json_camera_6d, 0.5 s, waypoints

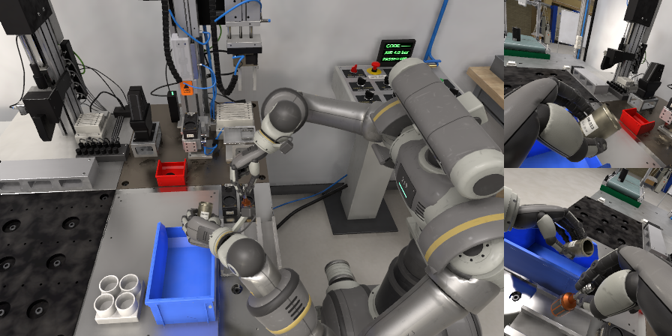R -16 54 869, 2 92 38, -100 4 -4, 0, tips 12 34 103, 21 48 105, 5 42 104, -8 35 47, -18 35 43. L -114 111 849, -6 -17 98, 98 18 9, 28, tips 12 -18 104, 18 -59 105, 4 -59 105, -11 -59 102, -23 -54 92. Camera 836, 0 -73 -68
{"right": {"position": [-0.016, 0.054, 0.869], "rotation": [0.053, 0.383, -0.922, -0.998, 0.041, -0.040], "gripper": 0.000, "thumb": [0.012, 0.034, 0.103], "index": [0.021, 0.048, 0.105], "middle": [0.005, 0.042, 0.104], "ring": [-0.008, 0.035, 0.047], "little": [-0.018, 0.035, 0.043]}, "left": {"position": [-0.114, 0.111, 0.849], "rotation": [0.191, -0.968, -0.160, 0.980, 0.178, 0.090], "gripper": 0.028, "thumb": [0.012, -0.018, 0.104], "index": [0.018, -0.059, 0.105], "middle": [0.004, -0.059, 0.105], "ring": [-0.011, -0.059, 0.102], "little": [-0.023, -0.054, 0.092]}}

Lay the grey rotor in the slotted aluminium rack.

{"right": {"position": [0.001, 0.136, 0.896], "rotation": [0.061, 0.382, -0.922, -0.998, 0.047, -0.047], "gripper": 0.000, "thumb": [0.015, 0.043, 0.100], "index": [0.018, 0.038, 0.101], "middle": [0.005, 0.041, 0.104], "ring": [-0.009, 0.036, 0.047], "little": [-0.018, 0.035, 0.043]}, "left": {"position": [-0.133, 0.126, 0.832], "rotation": [0.332, -0.935, 0.127, 0.942, 0.321, -0.101], "gripper": 0.013, "thumb": [0.014, -0.045, 0.095], "index": [0.017, -0.044, 0.101], "middle": [0.003, -0.051, 0.103], "ring": [-0.010, -0.056, 0.101], "little": [-0.023, -0.055, 0.092]}}
